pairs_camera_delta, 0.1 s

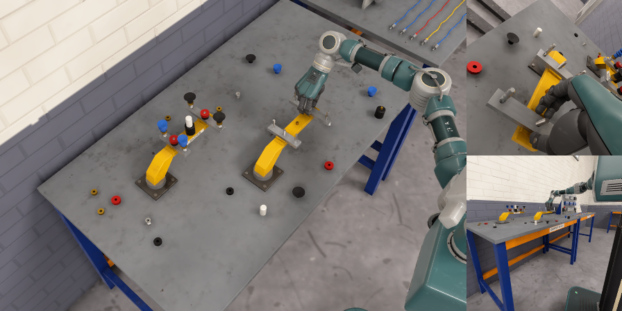R 251 -156 1548, 0 59 81, -65 62 -45, 25, tips 15 24 125, 23 64 125, 6 65 125, -10 43 56, -22 42 51. Base. Camera 2155, -2 -58 -82

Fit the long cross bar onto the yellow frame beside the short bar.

position x=+0 y=-7 z=-9 rotation rx=+0.1 ry=+0.1 rz=+0.0 grip=+16 thumb thumb_x=+0 thumb_y=-7 thumb_z=-1 index index_x=+0 index_y=+10 index_z=+0 middle middle_x=+0 middle_y=+10 middle_z=+0 ring ring_x=+0 ring_y=-2 ring_z=+4 little little_x=+0 little_y=-1 little_z=+3 | base forward=+0 left=+0 turn_left=+0.0
